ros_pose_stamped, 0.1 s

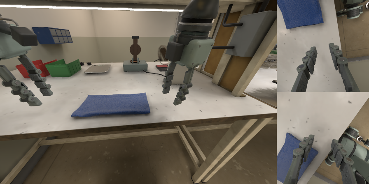R 403 -146 78, 14 1 -99, -95 -29 -14, 48. L 408 251 96, 10 -2 -99, -99 3 -10, 34. Head -6 31. Camera 158 -9 237, 86 -9 -51, -10 -99 0
right_pose: {position: {x: 0.4030, y: -0.1457, z: 0.0775}, orientation: {x: -0.801, y: 0.594, z: -0.055, w: 0.044}}
right_gripper: {position: 0.0475}
left_pose: {position: {x: 0.4080, y: 0.2508, z: 0.0961}, orientation: {x: -0.696, y: 0.716, z: -0.042, w: 0.031}}
left_gripper: {position: 0.0340}
head: {pan: -0.101, tilt: 0.535}

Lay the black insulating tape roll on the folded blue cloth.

right_pose: {position: {x: 0.4062, y: -0.1631, z: 0.0795}, orientation: {x: -0.822, y: 0.565, z: -0.062, w: 0.041}}
left_pose: {position: {x: 0.4120, y: 0.2705, z: 0.1031}, orientation: {x: -0.697, y: 0.716, z: -0.038, w: 0.035}}
